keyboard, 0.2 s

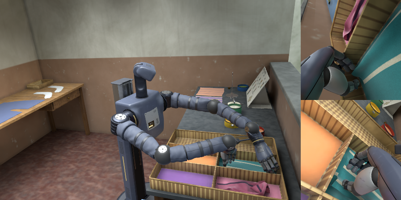R 339 804 1104, 0 100 1, 32 -1 95, 25, tips 15 27 124, 21 67 125, 4 67 125, -12 67 122, -28 69 109. L 541 802 1021, 49 85 -19, 33 2 94, 26, tips 15 -27 124, 21 -66 125, 4 -70 126, -12 -67 122, -28 -68 109. Base. Camera 1630, -3 34 94, 100 8 0

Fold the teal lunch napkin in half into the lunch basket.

R> r8 x1 L> d1 r8 w1 x1 middle -1 1 0
